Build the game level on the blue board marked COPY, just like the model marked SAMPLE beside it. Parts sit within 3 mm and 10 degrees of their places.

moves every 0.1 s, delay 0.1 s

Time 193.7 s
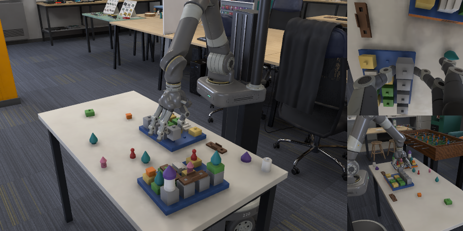C525 R499645542501600500420501439038t500467675i530594677m500528678r470595676e534516613

R500504500
hold
hold
hold
hold
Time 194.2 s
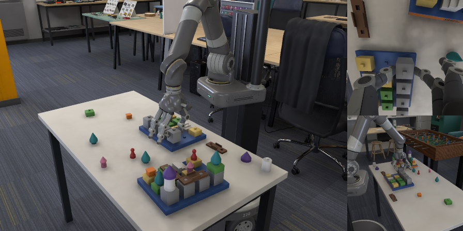C525 R499648542501600499421500439038t500467675i530594677m500528678r470595676e533517612

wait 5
R499500501
R499500502
R498500502
hold
R499500501
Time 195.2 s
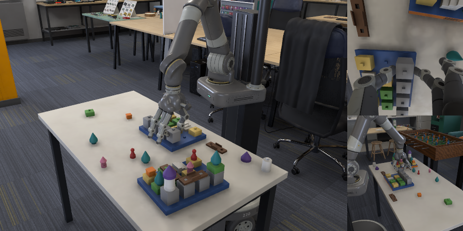C525 R499648543501600499421500439038t500467675i530594677m500528678r470595676e533517612

hold
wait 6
R501500501
hold
hold
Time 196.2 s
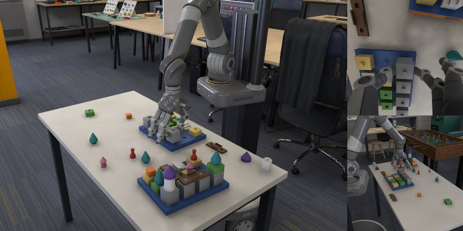C525 R499648543501600500421500439038t500467675i530594677m500528678r470595676e533517612

R500500500
R500501500
R500502500
R500502500
R500502500
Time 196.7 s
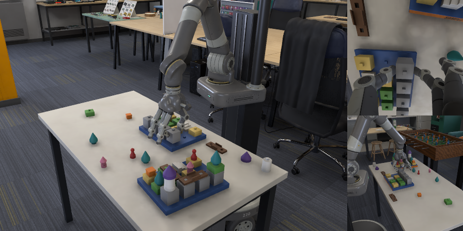C525 R499648543501600499421500439038t500467675i530594677m500528678r470595676e533517612

R500502500
R500503500
R500503501
R500503501
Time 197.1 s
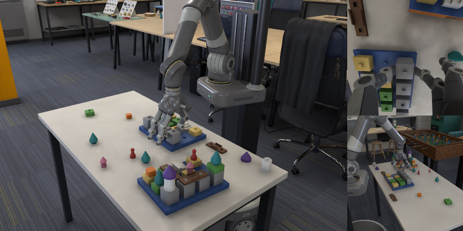C525 R499650543501600500421500439038t500467675i530594677m500528678r470595676e532517611

R500502501
R500502500
hold
R500500500
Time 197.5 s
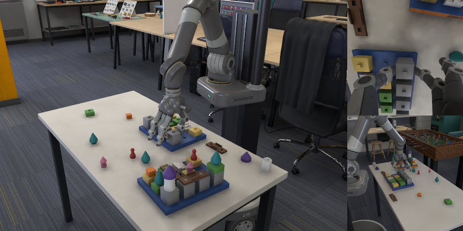C525 R499651543501600499421500439039t500467675i530594677m500529678r470595676e532517611

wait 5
Rt500512497m500482495
Rt500505499m500492498
Rt500499500m500501500
Rt500498500m500502500
Rt500497500m500502500
Rt500496500m500503500
Rt500492500i500511494m500508500r500511494
Rt500495500i500517491r500517491
Ri500517490r500517490
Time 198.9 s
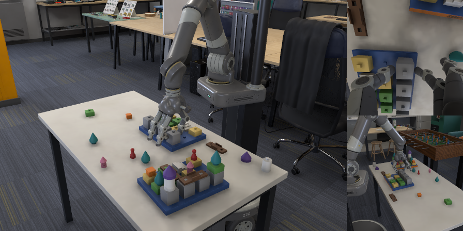C525 R499651543501600499421500439052t500461675i530600674m500536678r470600673e532517611

Ri500516489r500515490
Ri500514490m500501500r500513490
Ri500510492r500510492
Ri500506495r500506495
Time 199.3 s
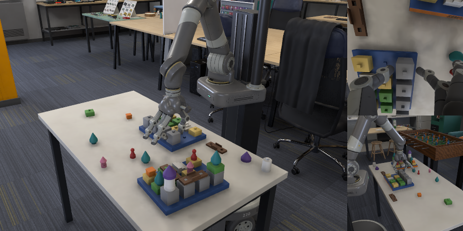C525 R499651543501600499421500439056t500459675i530620661m500539678r470620661e532517611

hold
Rr500502499
Rt500498500m500502500
R500496500t500497500
R500491500m500502500
R500485501
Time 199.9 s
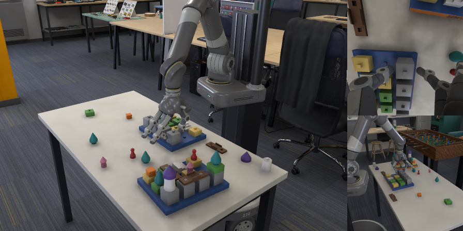C525 R499650543501600500421500439059t500458675i530624657m500540678r470625657e532517611

R500481501501500500500
R497478502
R493477505
R485480511500501500500
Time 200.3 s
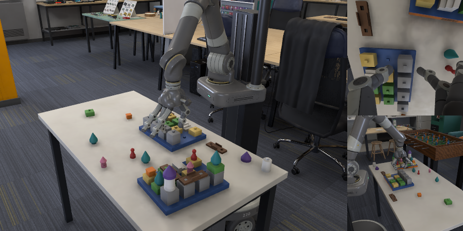C525 R498642544501600500421500439061t500457675i530624657m500541678r470625657e535515615

R478486518
R471492522
R467497525500501500500
R464500526500502500500
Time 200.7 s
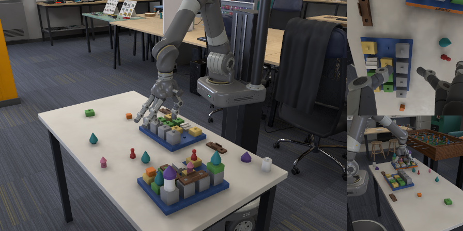C525 R489635551500600500420500440061t500457675i530624657m500541678r470625657e535513620

R463500527500503500500
R464500526
R465501526501502500500
R464501527501503500500
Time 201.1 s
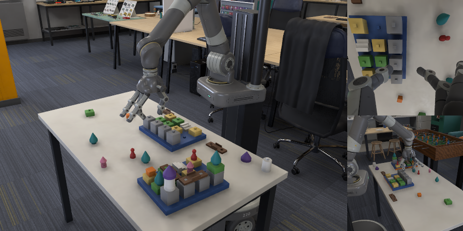C525 R473635562501600499418500442061t500457675i530624657m500541678r470625657e530513623

R463500528500503500500
R462499528500502501500
R463499528500502501500
R464499528500502500500
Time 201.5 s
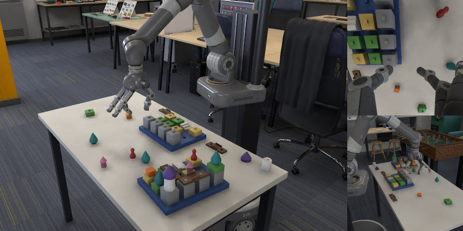C525 R457635575501600500416501445061t500457675i530624657m500541678r470625657e524515625

R464500529500503500500
R464500529
R464499528500502501500
R464499528500503501500
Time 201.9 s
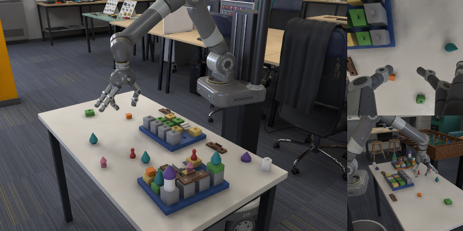C525 R441635587501600500414501448061t500457675i530624657m500541678r470625657e517518628

R465499526
R465500526500502500500
R464500527500503500500
R463500527500503501500
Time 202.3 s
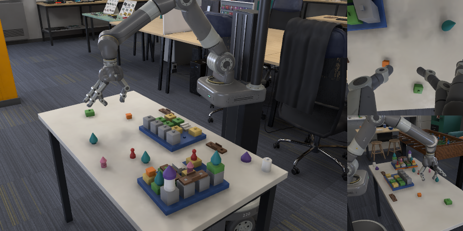C525 R425635599501600500413501451061t500457675i530624657m500541678r470625657e508523630

R463500526500502501500
R464500527500502500500
R464500529500502500500
R465500528500502501500
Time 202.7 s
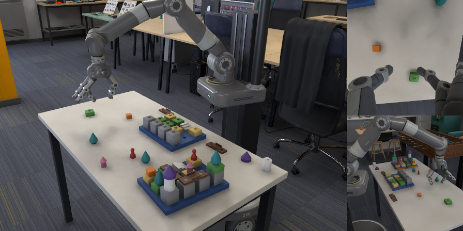C525 R409635611501600500411501455061t500457675i530624657m500541678r470625657e498530633

R466500526500502501500
R469505523500502501500
R474513519
R482519514
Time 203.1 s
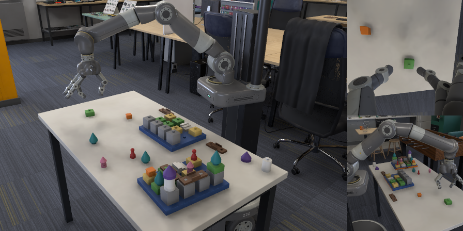C525 R394636623501600499410501457061t500457675i530624657m500541678r470625657e488540637

R489523508
R495523503
R498519501
R500515500
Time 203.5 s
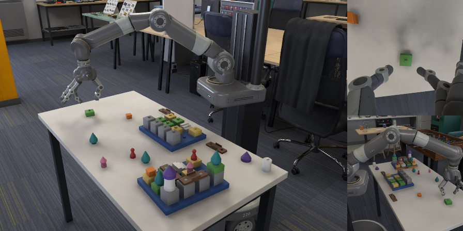C525 R388645627501600500409501458061t500457675i530624657m500541678r470625657e482548638

R500511500
R500507500
hold
hold
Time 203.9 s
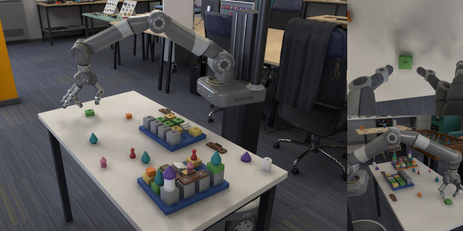C525 R388650627500600500409500458061t500457675i530624657m500541678r470625657e481549638

hold
hold
R499503499500501500500
R499507499
R499511499
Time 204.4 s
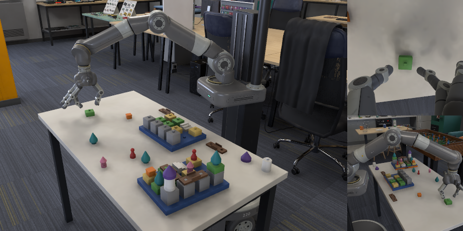C525 R388651627500600499409500458061t500457675i530624657m500541678r470625657e481549638

R499513499
R499515499
R500515499
R500512500
